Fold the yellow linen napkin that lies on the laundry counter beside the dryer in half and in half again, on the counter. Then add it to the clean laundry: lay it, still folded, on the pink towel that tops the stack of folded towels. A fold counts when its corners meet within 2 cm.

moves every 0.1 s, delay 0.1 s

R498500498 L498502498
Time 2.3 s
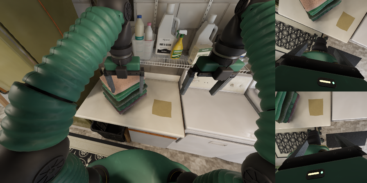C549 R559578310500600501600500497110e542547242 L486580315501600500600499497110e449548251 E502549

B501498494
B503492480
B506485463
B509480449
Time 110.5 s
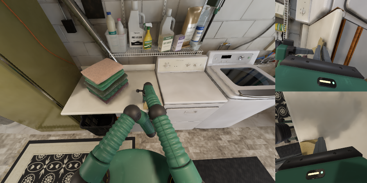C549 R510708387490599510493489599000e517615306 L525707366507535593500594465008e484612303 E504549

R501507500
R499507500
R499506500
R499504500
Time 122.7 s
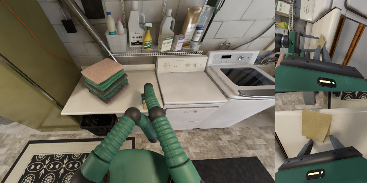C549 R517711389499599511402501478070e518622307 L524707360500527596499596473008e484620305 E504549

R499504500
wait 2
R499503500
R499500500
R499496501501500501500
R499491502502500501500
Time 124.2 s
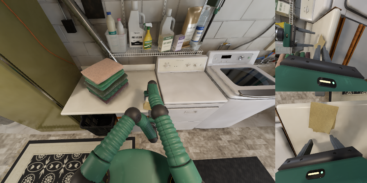C549 R525704395497599516402501478070e523619308 L524707360500527596499596473008e484620304 E504549

R503503500
hold
hold
hold
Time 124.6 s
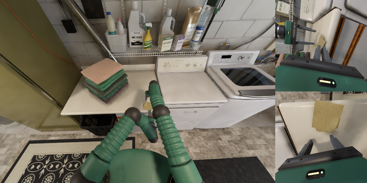C549 R527705395497599517402501478070e523619308 L524707360500527596499596473008e484620304 E504549

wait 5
R499500496500503501460
R498500493499508501460
R497501489498513501460
R496502487498516500460
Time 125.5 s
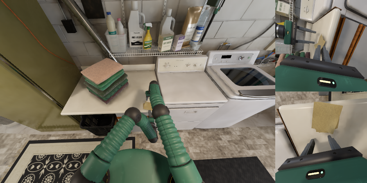C549 R526705393497599516401499485040e521616307 L524707360500527596499596473008e484620304 E504549

R495504485497517500467
R493506485497517501500e500493499
R491506488497517501500e506495501
R489506491497515501500e508498501
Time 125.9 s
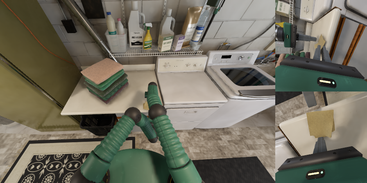C549 R525707388499599513401498510000e517613305 L524707360500527596499596473008e484620304 E504549

R487505495498509500500e508501502
R485504498e507502502
R484502500e509502503
R483501500e508501502
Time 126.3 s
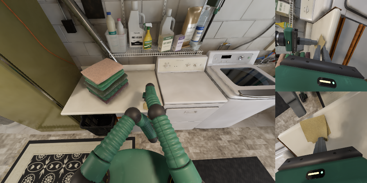C549 R519709386500599511402498521000e516614305 L524707360500527596499596473008e484620304 E504549

R484500500e507500502
R485501500e507500501
R486502500e507501502
R487501500e509500503
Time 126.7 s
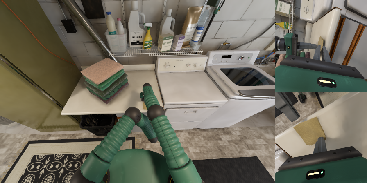C549 R513709386500599511402498521000e515615305 L524707360500527596499596473008e484620304 E504549

R490501500
R493500500
hold
hold
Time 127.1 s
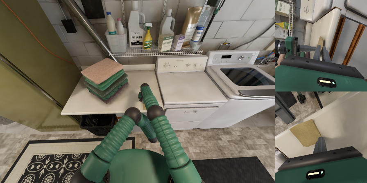C549 R510709386500599511402498521000e515616305 L524707360500527596499596473008e484620304 E504549

R499501501
hold
hold
R499496500
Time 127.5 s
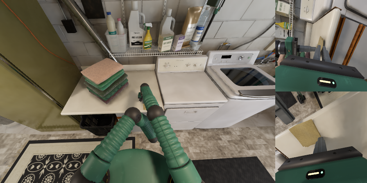C549 R510709386500599511402498521000e515616305 L524707360500527596499596473008e484620304 E504549

R499491499
R500486498
R503485496
R507485492
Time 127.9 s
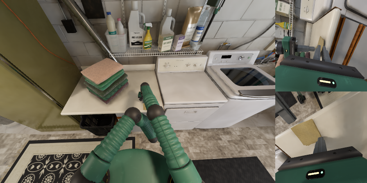C549 R511705386500599511402498521000e515611304 L524707360500527596499596473008e484620304 E504549

R509487488e511469496
R509490488e512473497
R507493490e510481498
R504496494e508490500
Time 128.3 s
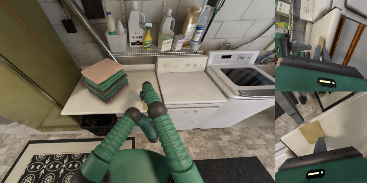C549 R515700382500599511402497521000e515601302 L524707360500527596499596473008e484620304 E504549

hold
hold
hold
R502507497499499500500 L497502499501500499536
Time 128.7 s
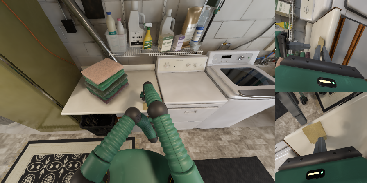C549 R516699381500599511402498521000e515600301 L524707360500527596499596473008e484620304 E504549

R506513495498498500500 L495504499503500499500
R508517494498498500500 L492507499503500500500
R507517495498498500500 L491508500503500500500
R505516495498498499500e509508505 L492507500503500500500e505515497
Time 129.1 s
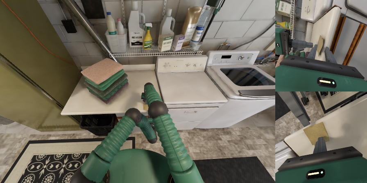C549 R518704379500600508402498518000e516603303 L522709360500524597500597476045e485623304 E504549

R502513496498497499500e507509505 L494505500503500500500e503516498
R500510498e507509506 L494504500503500500500
R500508499499498500500e509507505 L495502501503500499500
R500505499e508504504 L497502500
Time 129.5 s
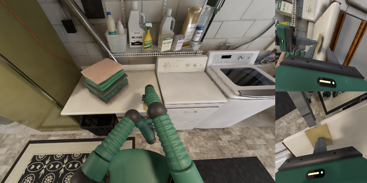C549 R520709378500600506401499515000e515607303 L520711360500520598500598480044e484628305 E504549

R500502499499499500500e509502503 L498500500501500500500
Re510500503 L499500499
R498500500
hold
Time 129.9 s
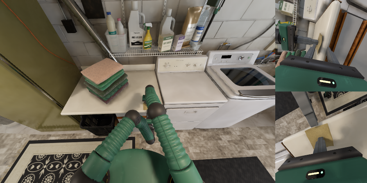C549 R520710377500600505401499514000e515608304 L520711361500519598500598481044e484628304 E504549

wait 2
R499501499 L498500499
R499502499
hold
R498502500
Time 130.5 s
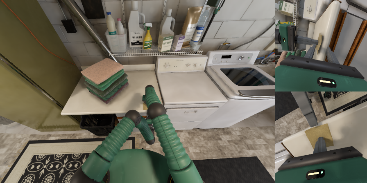C549 R520710377500600505401499514000e515608304 L520711361500519598500598481044e484628305 E504549

R499502500
R499502499
R499502496
R498502493
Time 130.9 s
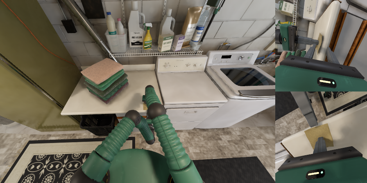C549 R520711377500600505401499514000e515608304 L520711361500519598500598481044e484628304 E504549

R498502490e510488500
R499502489
R500502489
R499502491
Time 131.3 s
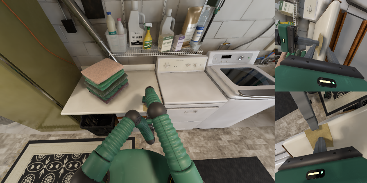C549 R520711374500600505401499514000e514603302 L520711361500519598500598481044e484628305 E504549

R499502493
R499502495
R499502497
R499502498
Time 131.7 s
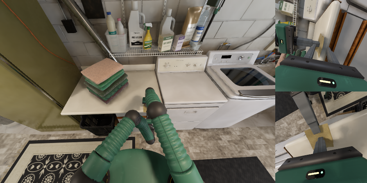C549 R520711371500600505401499514000e514601302 L520711361500519598500598481044e484628305 E504549

hold
hold
L499500499500500500460
L499500499500500500460
L498500500500500500461
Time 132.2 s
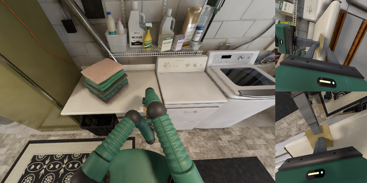C549 R520711371500600505401499514000e514601301 L520711361500519598500598481032e484628305 E504549

L498500500
hold
hold
hold
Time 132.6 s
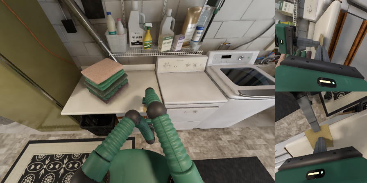C549 R520711371500600505401499514000e514601302 L520711361500519598500598481003e484628305 E504549

L499502499500500500500
hold
hold
hold
R499498500501500500500e513493502
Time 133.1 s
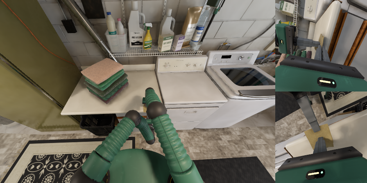C549 R520711371500600505401499514000e514601302 L520711361500518598500598482003e484628305 E504549

R500493500502500500500e514487501
R502488501503500500500e513484499
R504484500e510484497
R509480501502500500500e511483496
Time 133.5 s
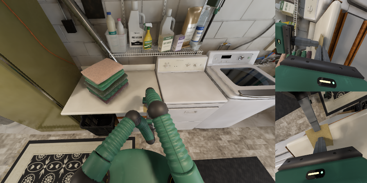C549 R521707371500600508401499514000e514596300 L520711361500518598500598482003e484628305 E504549

R515478502503500500500e512482497
R528479503e514486498
R539480503502500499500e516491501
R546485503502500499500e522494504
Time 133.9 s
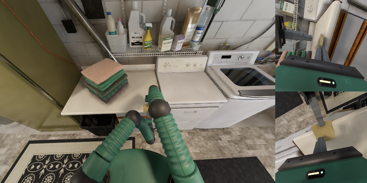C549 R530699372500599511401498514000e516591298 L520711361500518598501598482003e485629305 E504549

R548490502502500500500e529494506
R547494502502500500500
R545497501503501500500
R537498500503500500500
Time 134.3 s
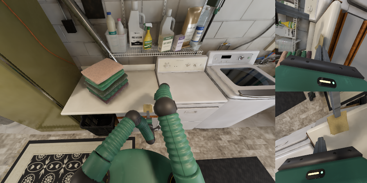C549 R550694374500599514401498514000e524588299 L520711361500518598500598482003e484628305 E504549

R527498499503500499500
R514499499
hold
R499500500
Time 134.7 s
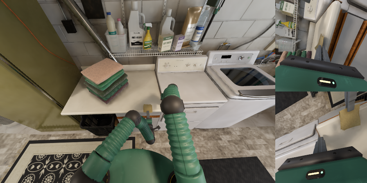C549 R560694374500598518401498514000e528587300 L520711361500518598500598482003e484628305 E504549

hold
hold
L498500498497500500500
L498498498495501501500e507487496
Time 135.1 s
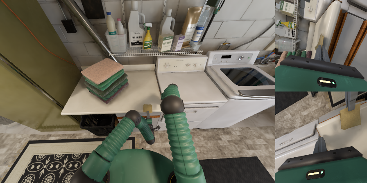C549 R560694374500598518401498514000e528587299 L520711361500519598501598481003e484628305 E504549

L498494500491501501500e506475496
L499489502487500500500e500464498
L499483505483499500500e489457502
L498480507481499500500
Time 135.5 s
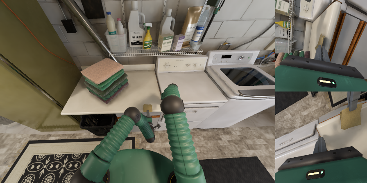C549 R560694374500598518401498514000e527587299 L520707361501533594500595467003e480613306 E504549

L498476509481500500500
L498473509481500500500
L498471509480500500500
L498472509480500500500
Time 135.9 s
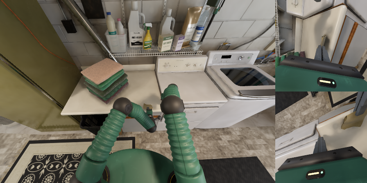C549 R560694374500598518401498514000e528587299 L520698365500557582500582443003e468593305 E504549

L498475509481500500500
L499478508481500500500
L499481508481500500500
L499485508481500500500
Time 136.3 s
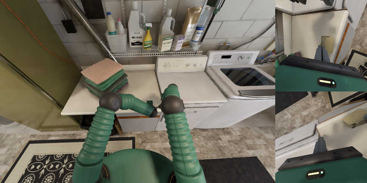C549 R560694374500598518401498514000e528587299 L520687369499577563500563423003e459583302 E504549

L498490507480500500500
L498494505480500500500
L498497504481501499500
L498500503482501500500
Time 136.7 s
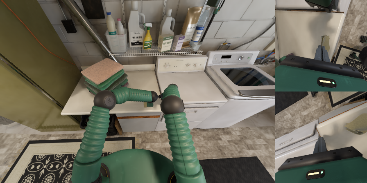C549 R560694374500598518401498514000e528587299 L520683372499592540500540408003e455589307 E504549

L498501502484500500500
L498502500487500500500
L498501499493500500500
hold
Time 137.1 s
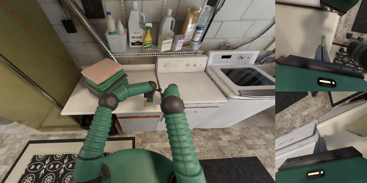C549 R560694374500598518401498514000e528587299 L520683373500598519500519402003e457598310 E504549

hold
hold
hold
L497501499
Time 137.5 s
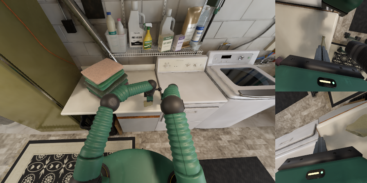C549 R560694374500598518401498514000e528587299 L520683373500598519500519402003e457598310 E504549

hold
hold
hold
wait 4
R498500499500500500530 L498500505505501500500e514508499
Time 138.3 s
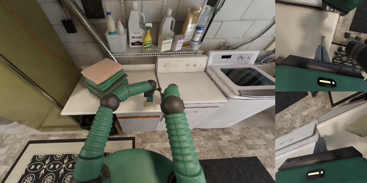C549 R560694374500598518401498514000e528587299 L520683373500598519500519402003e457598310 E504549

L498500513510501499500
L498501520514500499500
R499500499 L498502523517500500500
L499503525518500500500
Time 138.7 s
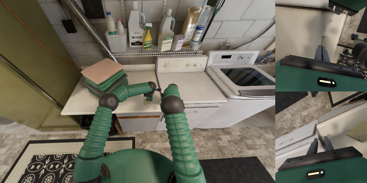C549 R560694374500598518401498514030e528587299 L520683381500593536500536407003e457596309 E504549

L499504525518500499500
L498507523517500499500
L499510519516500500500
L499511512514500500500
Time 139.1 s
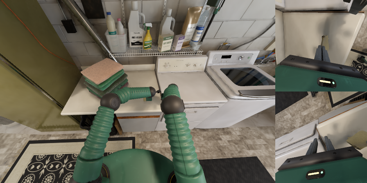C549 R560694374500598518401498514030e528587299 L520686391500583556500556417003e460595308 E504549

L499512505513500500500e522510497
L498513499513501500500e521510497
L498515494513500500500
L498514488512500499500
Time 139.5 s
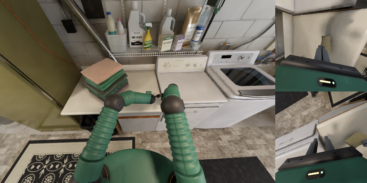C549 R560693374500598518401498514030e528587299 L520691392500571570499570429003e465595307 E504549

L498513484512500499500
L498513481511500500500
L498514478511500500500
L498513476511500500500
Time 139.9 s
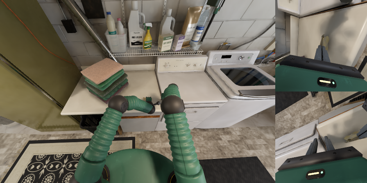C549 R560693374500598518401498514030e528587299 L520697385501559580499580441003e469597306 E504549

R497501499 L498513474511500500500
R489502501499500500500 L497514475509499500500
R478503502497500500500 L498514475508499499500
R467504504497500500500 L498513477507500500500
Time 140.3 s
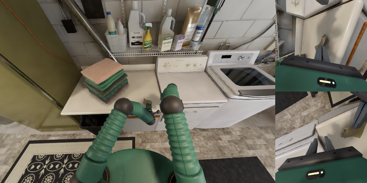C549 R556694374500599516401498514030e525588300 L520702375501548587500587452003e475603306 E504549

R461505505497500500500 L497512480506500500500
R455507506497500500500 L497510485504500500500
R454509505497500500500 L498508488503500500500
R456510504497500500500e498514505
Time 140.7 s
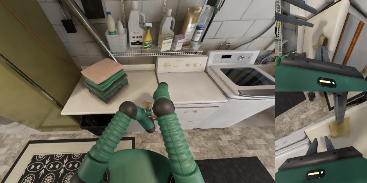C549 R539697377500599511401499514030e518594300 L520706368501543590500590457003e479608305 E504549

R460509504e505511507 L498502497e507508499
R467508503498500501500e508510507
R474508501497500501500e508512507
R480506501497500500500e510511507
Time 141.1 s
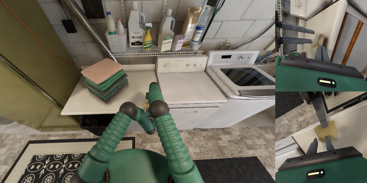C549 R525700378500600507401499514030e516600301 L520707367501542591500591458003e479609305 E504549

R485505501497500500500e511510506
R491503500e511505505
hold
hold
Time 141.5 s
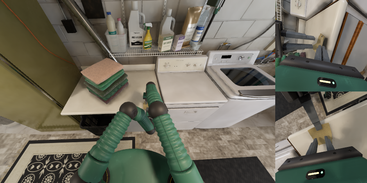C549 R521702378500600505401499514030e516603302 L520707367501543590500591457003e479609305 E504549

R499499500
hold
hold
Le505507499
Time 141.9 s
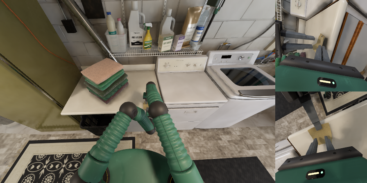C549 R522701378500600505401499514030e516603303 L520707367501543591500591457003e479609305 E504549

Le499511503
Le494514506
R500505499499500500494 L499500499501500500513
R504512498498500500500e510511506 L499499500e504510501
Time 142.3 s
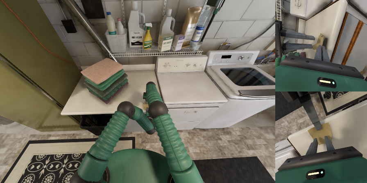C549 R522702378500600504401499514028e516603303 L520707368500542591500591458013e475611308 E504549

R506517497497500500500e509517507 L500499499501499500500
R505518498497500500500e510519508
R502515499 L499501499500500500500
R500512499
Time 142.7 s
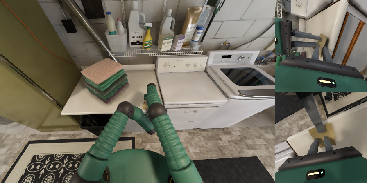C549 R524709377500600500401500514024e516610304 L520707367500542591500591458016e475612308 E504549

R499508499500500500500
R499506499
R499504500 L498499498
L499500497
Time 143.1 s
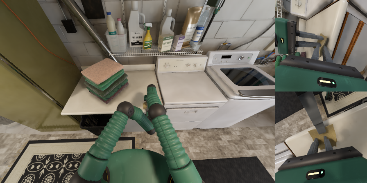C549 R524711377500600500401500514024e517612305 L520707367500542591500591458016e475612308 E504549

L499500493501500500500
L498501487503500500500
L498502481506500500500
L498503476508500499500
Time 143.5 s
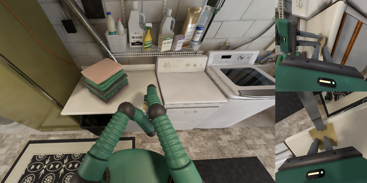C549 R524711377500600500401500514024e517612305 L520707363500538592500592462016e477614308 E504549

L499504475510500499500
L498506478512500500500e523531489
Re510500503 L498507483511500500500e517536491
L498507488510500500500e511533493
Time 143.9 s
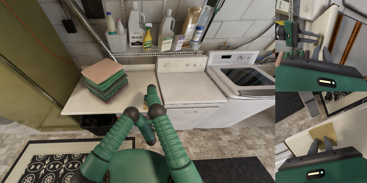C549 R524711378500600500401500514024e517612305 L520709354500525597500597475016e483623305 E504549

L498505493507499500500e511524492
Le508513494
hold
hold
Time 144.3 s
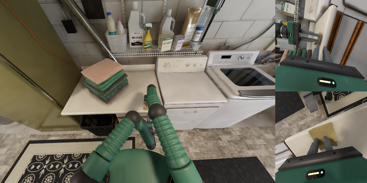C549 R524711378500600500401500514024e517612305 L520710352499519598500598481016e484630305 E504549

hold
R499502500500498500500 L499501499
R499502500500488500500
R499502500500476499500
R499502500500464499500
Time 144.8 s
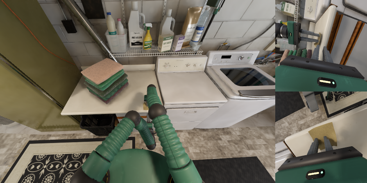C549 R524711378500600500400500503024e517612306 L520711352500519598500598481016e484630305 E504549

R499502499500456500500
R499502499500450500500
R499502499500447500500
R499502500500446500500
